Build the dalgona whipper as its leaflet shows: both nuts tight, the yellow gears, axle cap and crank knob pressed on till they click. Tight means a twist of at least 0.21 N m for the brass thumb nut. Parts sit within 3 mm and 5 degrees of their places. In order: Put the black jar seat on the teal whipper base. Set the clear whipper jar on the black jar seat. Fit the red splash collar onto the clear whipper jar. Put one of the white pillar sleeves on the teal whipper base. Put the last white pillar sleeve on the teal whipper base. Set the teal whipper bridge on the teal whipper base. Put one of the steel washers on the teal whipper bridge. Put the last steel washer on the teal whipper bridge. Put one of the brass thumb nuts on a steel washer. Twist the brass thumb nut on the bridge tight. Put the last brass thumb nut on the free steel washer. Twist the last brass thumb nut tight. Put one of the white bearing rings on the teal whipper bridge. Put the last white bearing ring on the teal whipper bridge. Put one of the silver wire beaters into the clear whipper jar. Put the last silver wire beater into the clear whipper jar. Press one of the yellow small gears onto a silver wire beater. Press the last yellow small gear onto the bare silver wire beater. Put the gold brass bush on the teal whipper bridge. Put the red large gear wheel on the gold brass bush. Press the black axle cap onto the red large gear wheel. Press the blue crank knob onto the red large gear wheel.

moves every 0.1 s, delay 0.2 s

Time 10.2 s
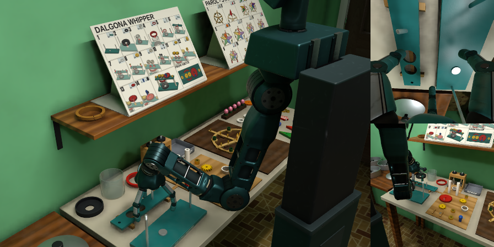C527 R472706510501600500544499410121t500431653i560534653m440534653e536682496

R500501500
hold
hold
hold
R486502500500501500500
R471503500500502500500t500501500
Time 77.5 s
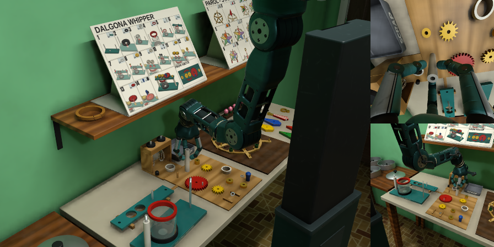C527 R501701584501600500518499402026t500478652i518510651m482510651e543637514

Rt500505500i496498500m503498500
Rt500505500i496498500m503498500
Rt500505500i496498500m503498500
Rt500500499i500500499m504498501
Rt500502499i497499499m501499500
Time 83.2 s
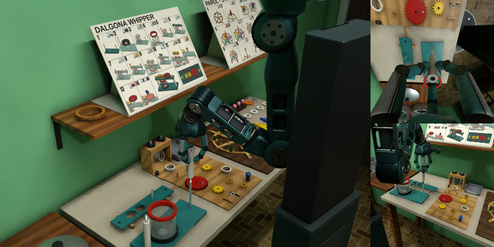C527 R504666525501600499543499410014t500485652i514508652m487508651e568639493

R500503500i489493494m508497497
R500504500i489493494m508497497
R500505499i489493494m508497497
R500505499i489493494m508497496
R500506499i489493494m508497496
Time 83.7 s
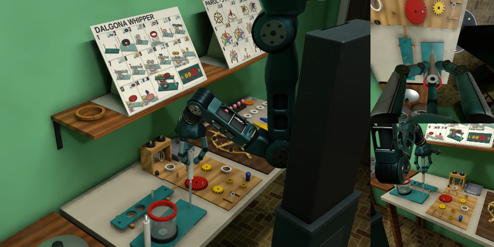C527 R504668525501600499543499410014t500485652i514508652m487508652e569639493

R499506499i489493494m508497496
R499506499i489493494m508497496
R500506500i489493494m508497496
R500505500i489493494m508497496
R500505500i489493494m508498496
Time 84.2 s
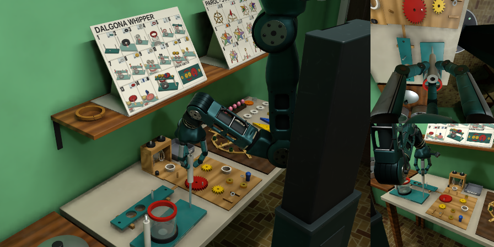C527 R504672524501600499543499410014t500485652i514508652m487508652e570638492

R500500500t501508496i488492493m510497495
Ri488492493m510496495
Rt501509496i488492493m511496495
R500500500t501509496i488492493m510496495
Ri488492493m510496495
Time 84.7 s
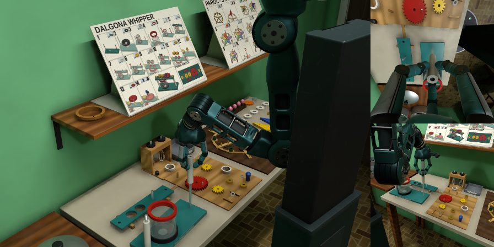C527 R504672524501600499543499410014t500485652i514508652m487508651e570638492

Ri488492493m510496495
R500500500501500500500t501507497i489493494m508498497
R500500499502500501500i489493494m508498497
R501500499502500501500i489493494m508498497
R501501499502500501500m509497497
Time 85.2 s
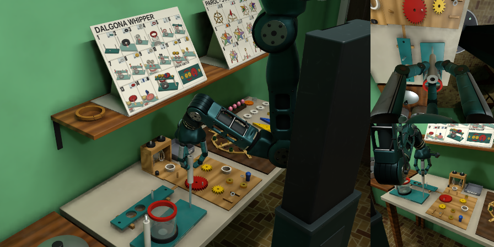C527 R504672524501600501543500409014t500485652i513508652m486508652e571638493

R500503500m509497497
R500504500500500500500i489493494m509497496
R500500500500500500500t501509496i488492493m511496495
Rt501509496i487491493m511496494
Rt501509496i487491493m511496495
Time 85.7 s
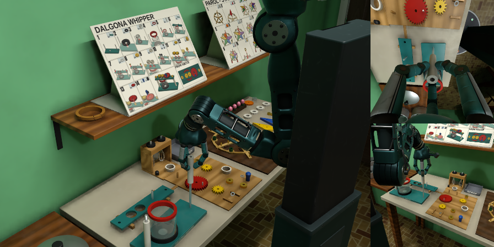C527 R504672524500600502543502410014t500485652i514508652m487508652e572638493

Rt501509496i487491493m511496495
Rt501509496i487491493m511496495
Rt501509496i487491493m511496495
Rt501507497i489492494m508498496
R500499500t501507497i489493494m508498496
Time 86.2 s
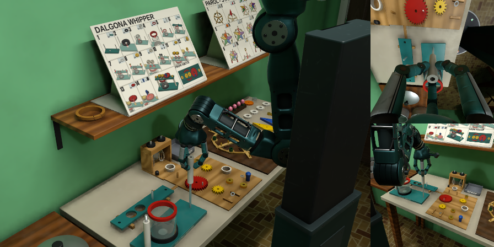C527 R504672524500600503543502410014t500485652i514508652m487508652e572638493

R501498501t501507497i489492494m508498496
Rt501507497i489493494m508498496
R500501500t501507497i489493494m508498497
R500503499t501507497i489493494m508498497
R500505500t501507497i489493494m508498497
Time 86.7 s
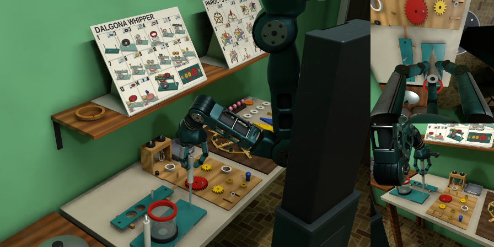C527 R504672524500600503543502410014t500485652i514508652m487508652e572638493

R501506500t501508496i488492493m510497495
R501499500t501509496i487491493m512496495
Rt501509496i487491493m512496495
Rt501509496i487491493m512496495
Rt501509496i487491493m511496495
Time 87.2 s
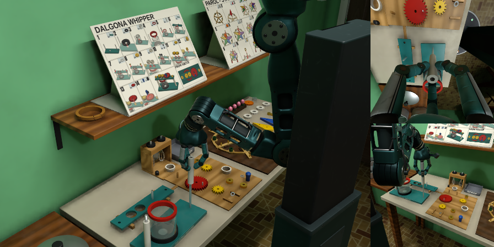C527 R504672524500600503543502410014t500485652i514508652m487508652e572638493

Ri487491492m511496494
Ri487491492m511496494
Rt501510495i486490491m513496493
R500501500t501511495i484490491m514495493
R500502500i484490491m514495493
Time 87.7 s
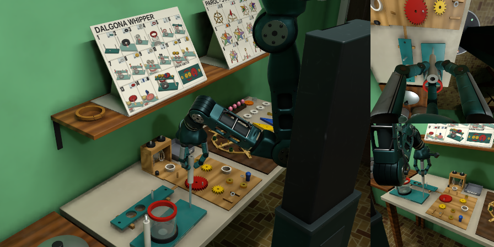C527 R504672524500600503543502410014t500485652i514508652m487508651e572638493

R500502500i484490491m514495493
R500502500t501511494i484490490m514495493
R500502500t501511494i484489490m514495493
R500502500t501511494i484489490m514495493
R500502500t501511495i484489490m514495493
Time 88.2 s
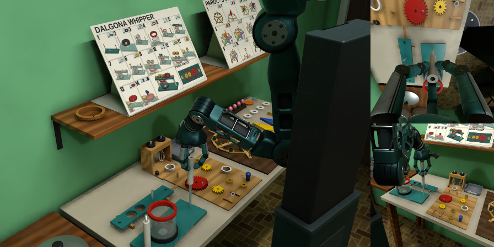C527 R504673524500600503543502410014t500485652i514508652m487507651e573638492

R500502500t501511495i484489490m514495493
R500502500t501511495i484489490m514495493
R500502500t501511495i484489490m514495493
R500502500t501511495i484489490m514495493
R500502500t501511495i484489490m514495493
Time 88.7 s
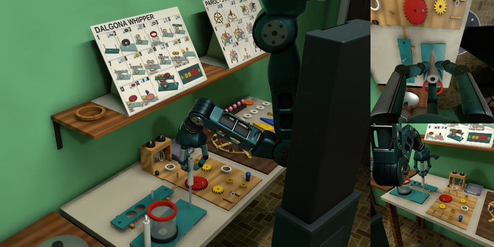C527 R504674524500600503543502410014t500485652i514508652m487507651e573638492

R500502500t501511495i484489490m514495493
R500502500t501511494i484489490m514495493
R500502500t501511494i484489490m514496493
R500502500t501511495i484489490m514496493
R500502500t501511495i484489490m514496493
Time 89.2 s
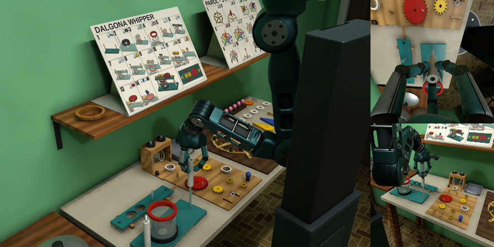C527 R504675524500600503543502410014t500485652i514508652m487507651e574638492

Rt501511495i483489490m514496493
R500502500t501511495i483489490m514496493
R500502500t501511495i483489490m514496493
R500502500t501511495i483489490m514496493
R500502500t501511495i483489490m514496493
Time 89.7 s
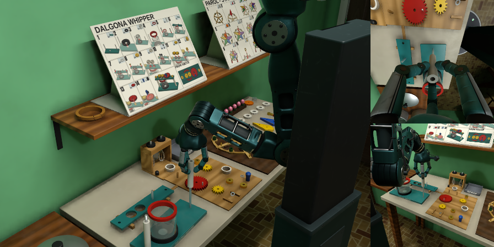C527 R504676524500600503543502410014t500485652i513508652m487507651e574638492

R500502500t501511495i483489490m514496493
R500502500t501511494m514496493
R500502500t501511494m514496493
R500502500t501511494m514496493
Rt501511495i483489490m514496493
